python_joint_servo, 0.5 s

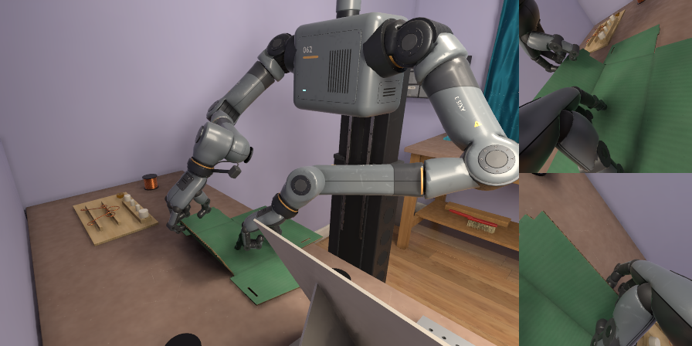R joints 39 30 -64 99 20 -89 63, 531 -63 81, -20 -25 -95, 98 2 -21, 23, tips 17 19 108, 26 74 109, 6 44 75, -13 40 67. L joints 6 44 -56 117 15 -46 22, 410 62 15, 1 -2 -100, -71 70 -2, 72, tips 17 14 121, 29 -106 124, 6 -44 75, -13 -41 67. Torso joints 763. Base. Camera 780 574 445, -56 -76 -34, -80 60 -2
right.servo_j([0.681, 0.528, -1.124, 1.731, 0.342, -1.552, 1.096])
right.gripper.move(0.023)
right.move_thumb(0.017, 0.019, 0.108)
right.move_index(0.026, 0.074, 0.109)
right.move_middle(0.006, 0.044, 0.075)
right.move_ring(-0.013, 0.040, 0.067)
left.servo_j([0.098, 0.771, -0.969, 2.050, 0.269, -0.802, 0.383])
left.gripper.move(0.072)
left.move_thumb(0.017, 0.014, 0.121)
left.move_index(0.029, -0.106, 0.124)
left.move_middle(0.006, -0.044, 0.075)
left.move_ring(-0.013, -0.041, 0.067)
torso.move(0.763)
base.move(0.000, 0.000, 0.000)

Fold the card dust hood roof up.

right.servo_j([0.591, 0.596, -1.122, 1.883, 0.237, -1.529, 1.180])
right.gripper.move(0.022)
right.move_thumb(0.018, 0.019, 0.107)
right.move_index(0.027, 0.071, 0.108)
left.servo_j([0.102, 0.763, -0.973, 2.036, 0.268, -0.806, 0.383])
left.gripper.move(0.056)
left.move_thumb(0.018, 0.009, 0.124)
left.move_index(0.029, -0.105, 0.123)
left.move_ring(-0.013, -0.041, 0.066)
